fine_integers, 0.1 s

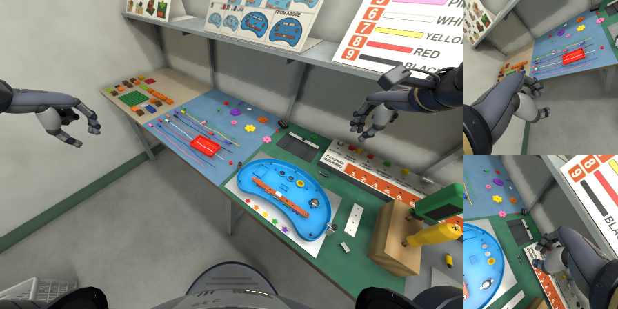R 441 -331 262, 0 0 -100, 99 -12 0, 17, tips 15 31 125, 23 63 125, 6 63 125, -10 40 66, -21 39 59. L 421 360 269, 0 0 -100, -97 25 0, 31, tips 15 -23 125, 24 -69 126, 6 -70 126, -10 -41 65, -22 -39 59. Base. Head 0 49. Camera 128 0 532, 66 0 -75, 0 -100 0
44109,-33068,26189,23473,20857,9,1712,1521,3067,12479,2335,6296,12520,612,6262,12540,-953,4001,6567,-2099,3932,5936,42125,36050,26869,19270,-24797,-12,3150,1526,-2334,12454,2357,-6949,12580,648,-7018,12557,-965,-4056,6549,-2158,-3890,5908,0,0,0,1,8513

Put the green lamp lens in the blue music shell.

45210,-33226,24488,24126,20102,0,3271,1521,2277,12479,2335,7090,12520,611,7151,12539,-957,3992,6561,-2076,3936,5905,42133,36061,26862,19272,-24794,-12,3142,1552,-2363,12453,2357,-6945,12581,650,-7003,12551,-967,-4061,6477,-2137,-3893,5896,0,0,-1,17,8483
